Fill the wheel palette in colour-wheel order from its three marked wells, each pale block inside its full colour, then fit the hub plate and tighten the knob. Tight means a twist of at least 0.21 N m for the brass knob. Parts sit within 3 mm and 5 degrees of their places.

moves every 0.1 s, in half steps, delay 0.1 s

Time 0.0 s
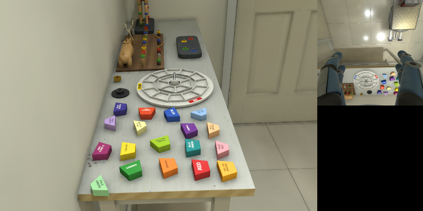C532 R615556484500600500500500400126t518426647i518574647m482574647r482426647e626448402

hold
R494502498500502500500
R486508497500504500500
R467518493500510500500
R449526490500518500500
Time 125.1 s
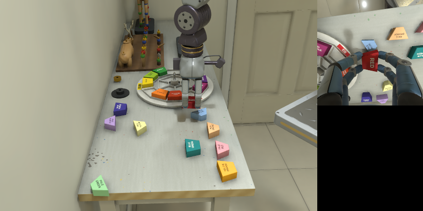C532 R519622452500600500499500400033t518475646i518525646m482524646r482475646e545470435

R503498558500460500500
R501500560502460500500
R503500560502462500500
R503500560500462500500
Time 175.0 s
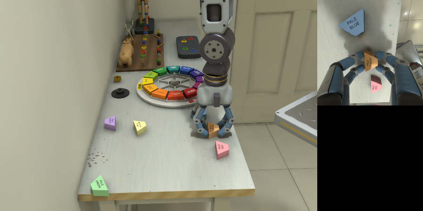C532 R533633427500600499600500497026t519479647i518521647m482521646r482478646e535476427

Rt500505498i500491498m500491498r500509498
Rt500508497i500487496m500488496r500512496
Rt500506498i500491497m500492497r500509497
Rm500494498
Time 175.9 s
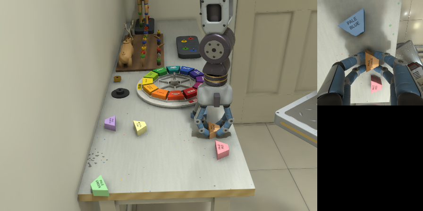C532 R533633427500600499600500497018t519483646i518517646m482516646r482483646e535476427

Rt500504499i500492498m500494498r500507498
Rt500505498
Rr500508497
Ri500492497
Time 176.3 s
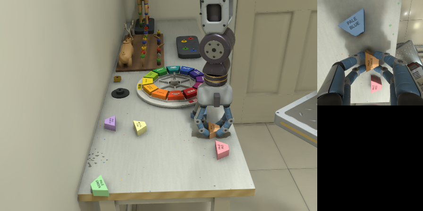C532 R533633427500600499600500497017t519483646i518517646m482515646r482483646e535476427

hold
hold
R500492500
R502480502i500491497m500492498
R500462504502494500500
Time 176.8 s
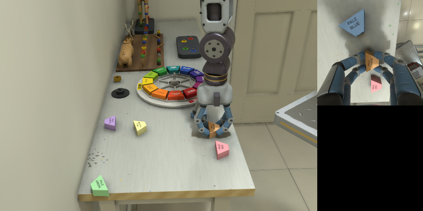C532 R533631428500600500600500497017t519483646i518516646m482515646r482483646e536474426

R497452506502486500500
R489456515500482500500
R482468530500482500500
R474482550500476500500
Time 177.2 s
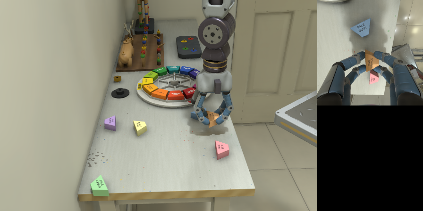C532 R531622431500600500600500508017t519483646i518516646m482515646r482483646e543466425

R467492563500472500500
R464500571500468500500
R464500573500466500500
R464500579500466500500
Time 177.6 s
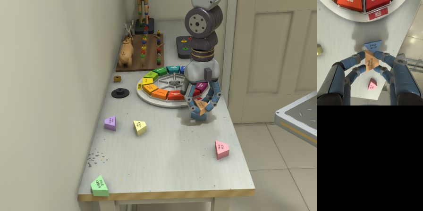C532 R524622445500600500595500530017t519483646i518516646m482515646r482483646e545468432

R462500579500466500500
R462500577500464500500
R462500575502460500500
R462500575502460500500
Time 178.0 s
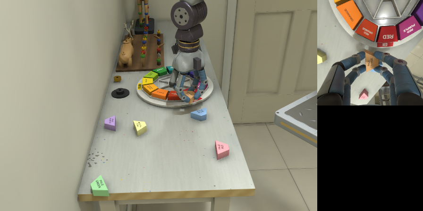C532 R516621461500600500584500554017t519483646i518516646m482515646r482483646e546472439

R462502577500460500500
R460500580500462500500t500506498m500493497
R462500577502462502500
R464500569502464502500t500505498
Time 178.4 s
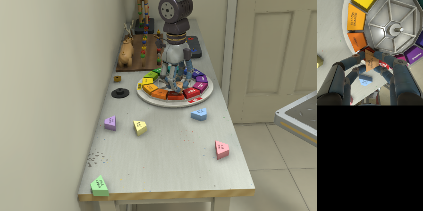C532 R508622477500600500565500576017t519483646i518516646m482515646r482483646e545478446

R469502561500470500500
R477508542500478500500
R488516527500488500500
R495520512502494500500
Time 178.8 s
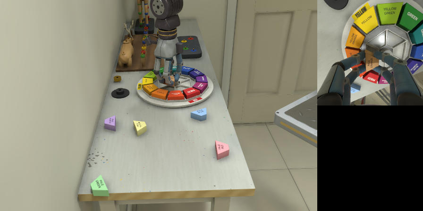C532 R503623487500600500552500586017t519483646i518516646m482515646r482483646e544484451

R496518504
R498510498
R500506500
hold
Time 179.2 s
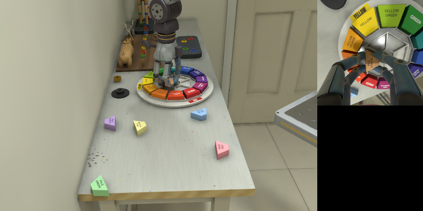C532 R502626487500600501551499586017t519483646i518516646m482515646r482483646e543486451

hold
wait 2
R500500500498500500500
hold
hold
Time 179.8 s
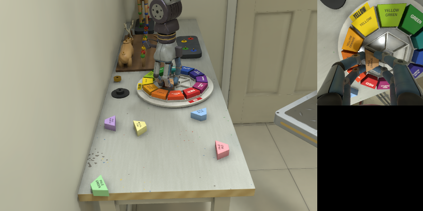C532 R503626488500600500551500586017t519483646i518516646m482515646r482483646e543486452

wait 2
R500502500
R500506500500498500500
R502508500
hold
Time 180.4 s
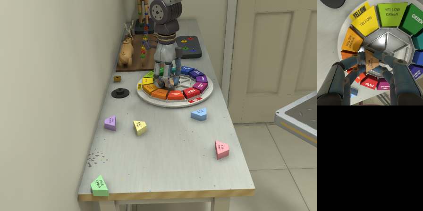C532 R503627487500600500550500586017t519483646i518516646m482515646r482483646e543487452

R502502500
R500502500
hold
hold
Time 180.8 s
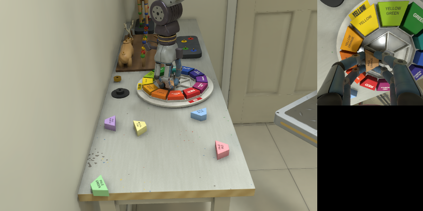C532 R503628487500600500550500586017t519483646i518516646m482515646r482483646e543487452

hold
Rt500502499i500495498m500497499r500504499
Rt501500500i500499500m500499500r500501500
Rt500499500i500501500m500501500r500499500
Ri500501500
Rt500499500i500501500m500501500r500499500
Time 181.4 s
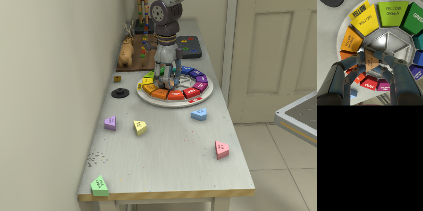C532 R503628487500600500550500586020t519482646i518517646m482516646r482482646e543487452

Rt500499500i500501500m500501500r500499500
Rt500498500i500502500m500502500r500498500
Rt500499500i500502500m500503500
hold
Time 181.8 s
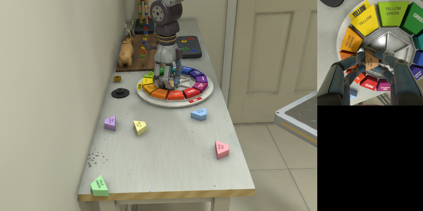C532 R503628487500600500550500586023t519480646i518519646m482518646r482480646e543487452

hold
Ri500501500
Rm500501500
R500498500t500499500i500501500m500502500r500499500
R500494500i500501500
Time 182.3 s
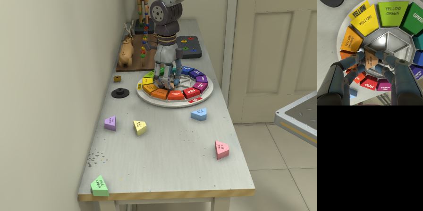C532 R503628487500600500550500586025t519480646i518521646m482520646r482479646e543487452

R500488500
R500484498t500499500i500501500
R500482498
R500482500
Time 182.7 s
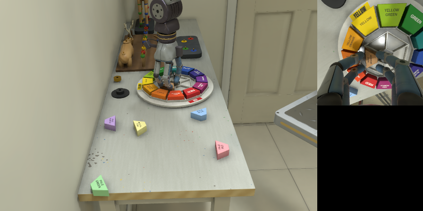C532 R503625487500600500550500586027t519479646i518522646m482521646r482479646e544485451

R500484500
R500490500
R500496500
R500498500
